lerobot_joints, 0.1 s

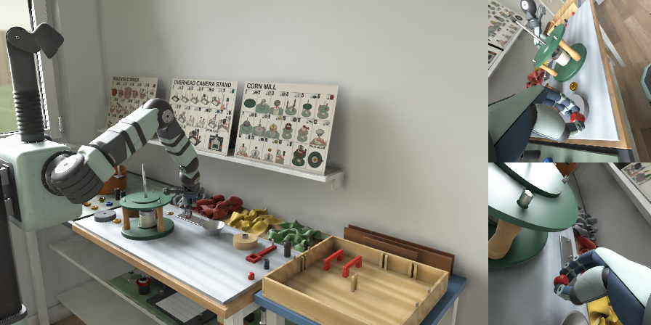R joints 123 -2 7 94 -20 -1 -40, 547 -52 81, 0 0 -100, 64 77 0, 12, tips 13 25 104, 20 50 105, 5 49 105, -8 35 48. L joints 130 108 55 125 69 -13 -121, 327 347 99, 0 0 -100, -58 81 0, 12, tips 13 -26 104, 20 -51 106, 5 -51 105, -9 -36 47. Torso joints 786. Base. Camera -375 -1211 657, 70 66 -25, 68 -73 -1
{"right_j1.pos": 122.9, "right_j2.pos": -2.0, "right_j3.pos": 7.4, "right_j4.pos": 94.2, "right_j5.pos": -20.4, "right_j6.pos": -1.4, "right_j7.pos": -40.2, "right_grip.pos": 15, "right_thumb_x.pos": 12.8, "right_thumb_y.pos": 24.8, "right_thumb_z.pos": 104.3, "right_index_x.pos": 20.0, "right_index_y.pos": 50.4, "right_index_z.pos": 104.9, "right_middle_x.pos": 5.2, "right_middle_y.pos": 49.3, "right_middle_z.pos": 105.1, "right_ring_x.pos": -8.4, "right_ring_y.pos": 34.5, "right_ring_z.pos": 48.5, "left_j1.pos": 130.5, "left_j2.pos": 107.5, "left_j3.pos": 55.3, "left_j4.pos": 125.0, "left_j5.pos": 68.5, "left_j6.pos": -13.3, "left_j7.pos": -120.9, "left_grip.pos": 15, "left_thumb_x.pos": 13.2, "left_thumb_y.pos": -26.3, "left_thumb_z.pos": 104.1, "left_index_x.pos": 20.5, "left_index_y.pos": -51.5, "left_index_z.pos": 105.7, "left_middle_x.pos": 5.4, "left_middle_y.pos": -50.9, "left_middle_z.pos": 105.1, "left_ring_x.pos": -8.5, "left_ring_y.pos": -35.6, "left_ring_z.pos": 47.3, "t1.pos": 786.1, "forward.pos": 0.0, "left.pos": 0.0, "turn_left.pos": 0.0}

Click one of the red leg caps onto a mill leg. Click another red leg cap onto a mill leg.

{"right_j1.pos": 126.9, "right_j2.pos": -1.8, "right_j3.pos": 7.7, "right_j4.pos": 95.6, "right_j5.pos": -20.3, "right_j6.pos": -3.9, "right_j7.pos": -39.0, "right_grip.pos": 0, "right_thumb_x.pos": 13.7, "right_thumb_y.pos": 35.7, "right_thumb_z.pos": 101.2, "right_index_x.pos": 18.7, "right_index_y.pos": 45.1, "right_index_z.pos": 103.4, "right_middle_x.pos": 4.9, "right_middle_y.pos": 44.0, "right_middle_z.pos": 103.0, "right_ring_x.pos": -8.4, "right_ring_y.pos": 34.5, "right_ring_z.pos": 48.4, "left_j1.pos": 132.3, "left_j2.pos": 101.1, "left_j3.pos": 54.0, "left_j4.pos": 125.7, "left_j5.pos": 65.5, "left_j6.pos": -13.7, "left_j7.pos": -113.9, "left_grip.pos": 0, "left_thumb_x.pos": 14.1, "left_thumb_y.pos": -36.8, "left_thumb_z.pos": 101.0, "left_index_x.pos": 19.1, "left_index_y.pos": -44.6, "left_index_z.pos": 103.6, "left_middle_x.pos": 5.2, "left_middle_y.pos": -45.9, "left_middle_z.pos": 103.0, "left_ring_x.pos": -8.5, "left_ring_y.pos": -35.3, "left_ring_z.pos": 47.5, "t1.pos": 786.1, "forward.pos": 0.0, "left.pos": 0.0, "turn_left.pos": 0.0}
